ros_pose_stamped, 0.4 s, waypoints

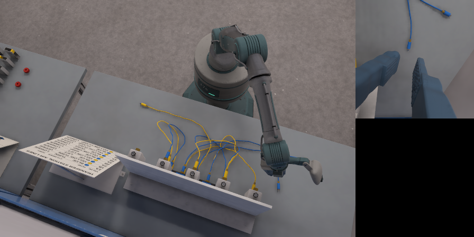R 451 533 207, -13 27 -95, -42 86 30, 26. Base. Camera 866 412 1437, -27 -26 -93, -60 80 -5
pose: {position: {x: 0.4511, y: 0.5326, z: 0.2067}, orientation: {x: 0.223, y: -0.963, z: -0.148, w: 0.033}}
gripper: {position: 0.0259}
base: {forward: 0.0000, left: 0.0000, turn_left: 0.000}

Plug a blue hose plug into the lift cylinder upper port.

pose: {position: {x: 0.4342, y: 0.5693, z: 0.0483}, orientation: {x: 0.267, y: -0.948, z: -0.166, w: 0.048}}
base: {forward: 0.0000, left: -0.0002, turn_left: 0.000}
